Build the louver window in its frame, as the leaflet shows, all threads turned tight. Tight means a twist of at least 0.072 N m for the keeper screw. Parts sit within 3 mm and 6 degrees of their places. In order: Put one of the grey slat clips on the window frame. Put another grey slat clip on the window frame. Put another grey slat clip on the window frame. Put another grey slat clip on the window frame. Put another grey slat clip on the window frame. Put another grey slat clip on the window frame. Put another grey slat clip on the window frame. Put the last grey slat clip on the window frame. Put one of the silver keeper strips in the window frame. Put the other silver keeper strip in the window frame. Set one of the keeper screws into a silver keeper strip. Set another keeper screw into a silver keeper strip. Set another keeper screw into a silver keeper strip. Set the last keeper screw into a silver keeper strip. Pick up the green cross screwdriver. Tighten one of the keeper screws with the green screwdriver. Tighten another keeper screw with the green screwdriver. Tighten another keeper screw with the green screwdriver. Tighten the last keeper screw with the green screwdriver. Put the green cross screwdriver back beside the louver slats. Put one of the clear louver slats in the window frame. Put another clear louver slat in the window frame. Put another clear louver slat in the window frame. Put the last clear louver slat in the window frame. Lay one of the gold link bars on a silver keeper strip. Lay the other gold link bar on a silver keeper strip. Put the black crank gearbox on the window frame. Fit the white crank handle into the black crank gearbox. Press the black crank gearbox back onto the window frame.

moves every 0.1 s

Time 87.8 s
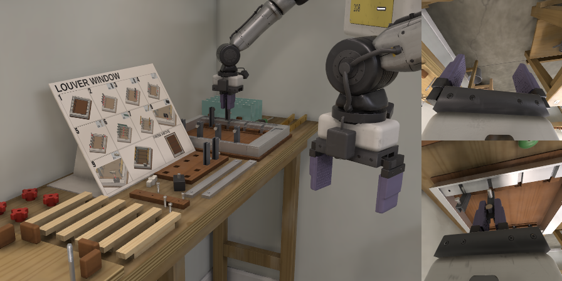C516 R511592664500600500589500454014e570489666 L546567409500600500566500425094e603485363

R500502500
R501505501
R501506501
R500506500
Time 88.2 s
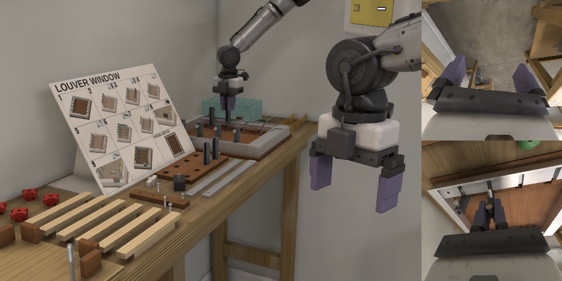C516 R511594664500600500589500454014e570491666 L546567409500600500566500425094e603485363

R500505500
R500505500
R500505500
R500505500
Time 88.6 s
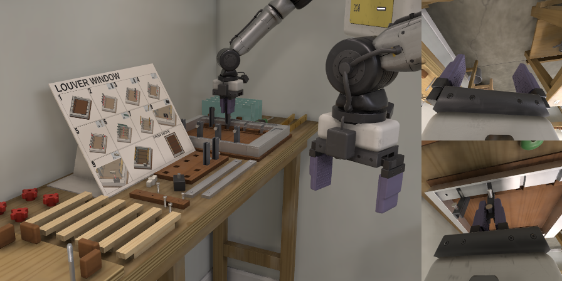C516 R511596664500600500589500454014e569493666 L546567409500600500566500425094e603485363

R500505500
R500506500
R500506500
R500505500
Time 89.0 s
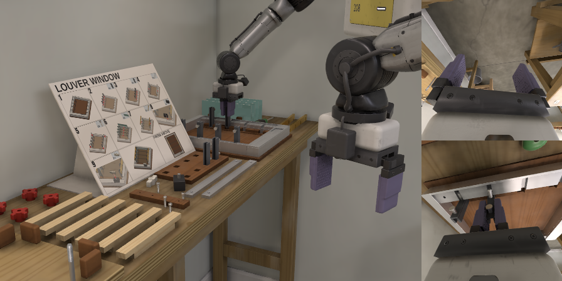C516 R511598664500600500589500454014e569495665 L546567409500600500566500425094e603485363

R500505500
R500506500
R500506500
R500505500
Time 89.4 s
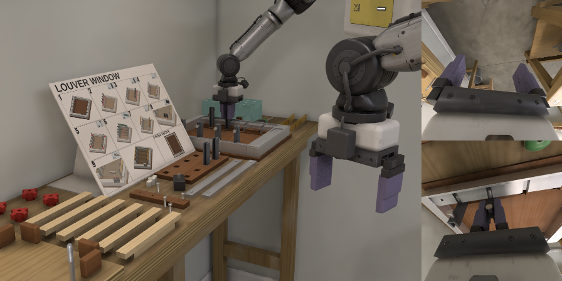C516 R511601664500600500589500454014e569497665 L546567409500600500566500425094e603485363

R500503500
R500500500
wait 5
R500500500500500500520
hold
hold
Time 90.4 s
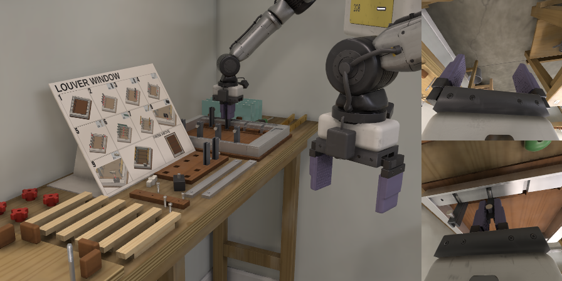C516 R511601664500600500589500454014e569497665 L546567409500600500566500425094e603485363

hold
hold
hold
hold
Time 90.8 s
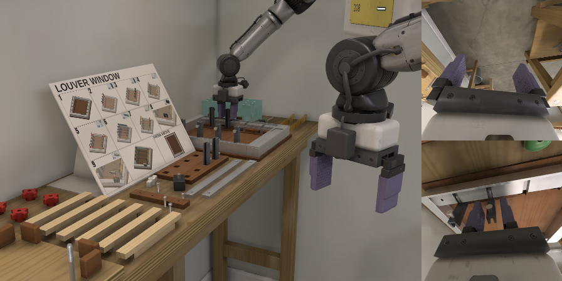C516 R511601664500600500589500454033e569497665 L546567409500600500566500425094e603485363

hold
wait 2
R500493500
R500484500
R499474501
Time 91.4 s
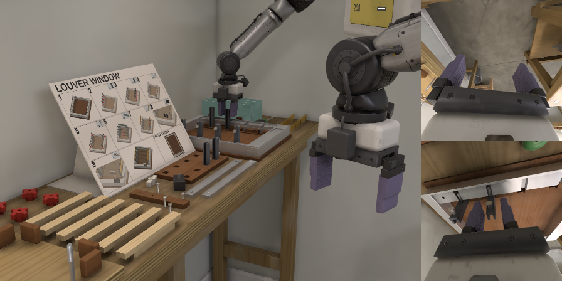C516 R511597664500600500589500454034e569494666 L546567409500600500566500425094e603485363

R499468498
R498468485
R496475470
R494486457
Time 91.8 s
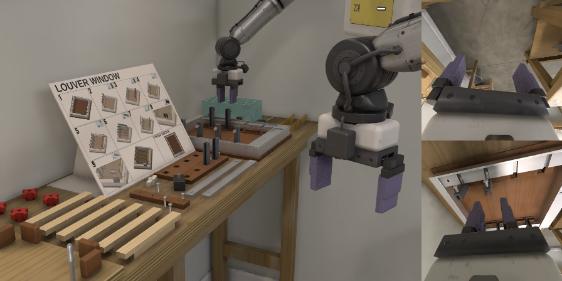C516 R510585658500600500589500454034e571485666 L546567409500600500566500425094e603485363

R493494450
R494499447
R493500448
R493500448
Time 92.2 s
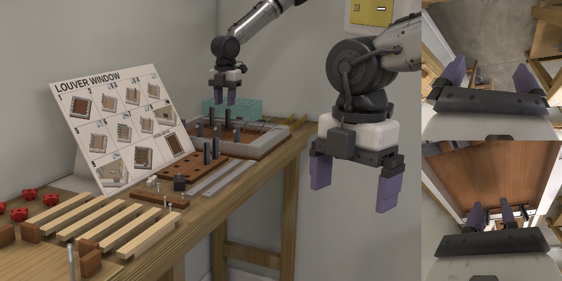C516 R507583636500600500589500454034e568492666 L546567409500600500566500425094e603485363

R493500447
R492500447
R492500447
R492501448
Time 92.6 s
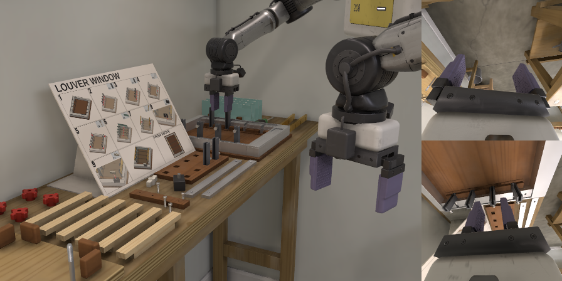C516 R504583614500600500589500454034e563507662 L546567409500600500566500425094e603485363

R493501449
R493501450
R493501453
R494504457
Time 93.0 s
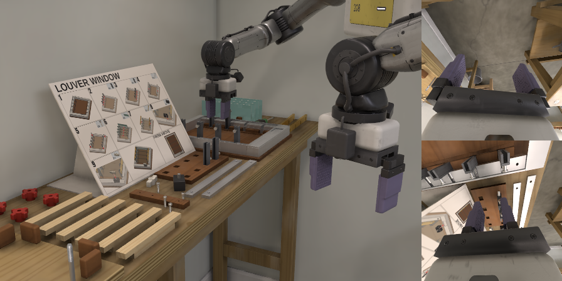C516 R501583592500600500589500454034e554523653 L546567409500600500566500425094e603485363

R495509464
R497519478
R499528491
R501529499
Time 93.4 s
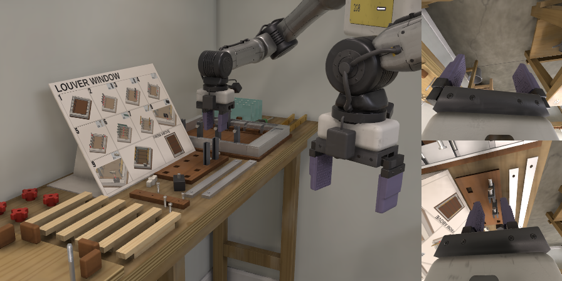C516 R499589582500600500589500453034e550532645 L546567409500600500566500425094e603485363

R501525500
R500520500
R499517499
R499512500
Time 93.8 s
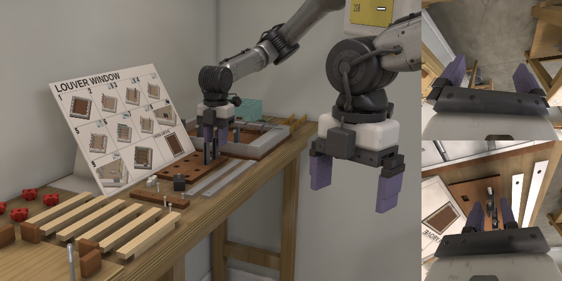C516 R499600582500600500589500454034e551536643 L546567409500600500566500425094e603485363

R499508500
R500504500
hold
R500500500
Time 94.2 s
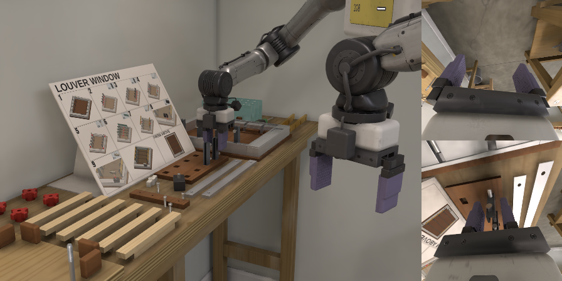C516 R499603582500600500589500454034e551537642 L546567409500600500566500425094e603485363

R500500500500500500494
hold
hold
hold
R500500500500500500494
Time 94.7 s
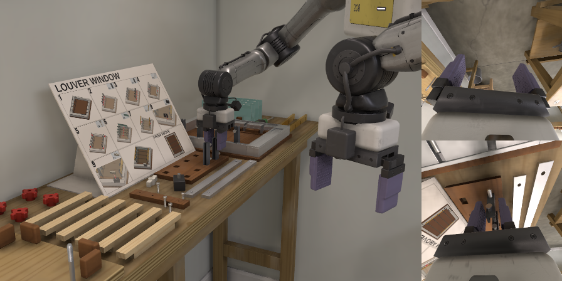C516 R499603582500600500589500454023e551537642 L546567409500600500566500425094e603485363

hold
R500500500500500500494
hold
R500500500500500500494
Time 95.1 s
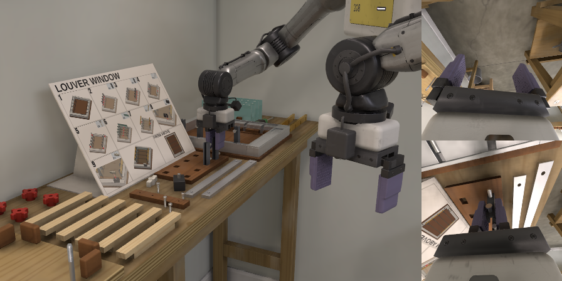C516 R499603582500600500589500454017e551537642 L546567409500600500566500425094e603485363

hold
R500500500500500500495
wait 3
R500493500
R499485500
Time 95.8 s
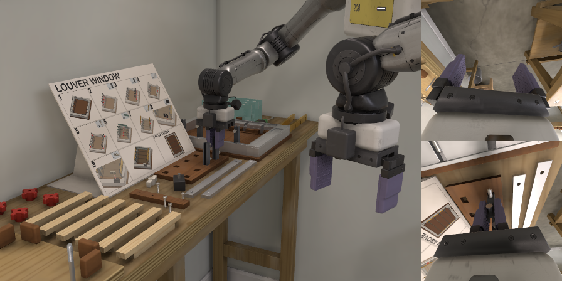C516 R499601582500600500589500454014e551537643 L546567409500600500566500425094e603485363

R499474500
R500465500e494484509
R501456501
R502453504
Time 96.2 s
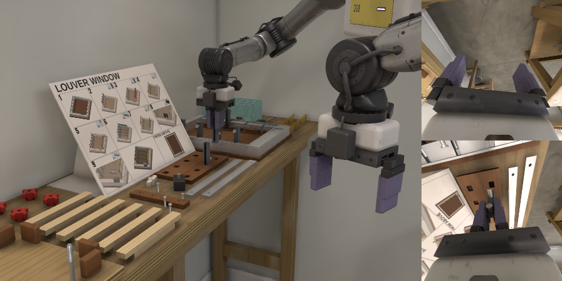C516 R499585582500600500589500454014e549531646 L546567409500600500566500425094e603485363

R507462518
R512476534
R516488546
R517495549
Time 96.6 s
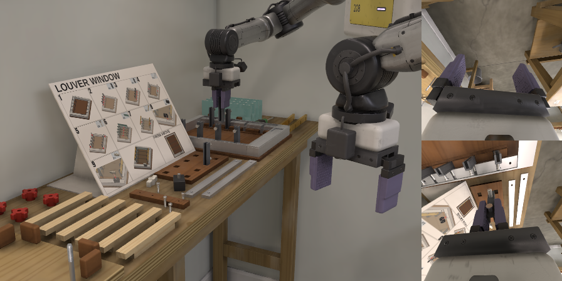C516 R505575597500600500589500454014e556517656 L546567409500600500566500425094e603485363

R517498549
R517498550
R517498550
R517497549
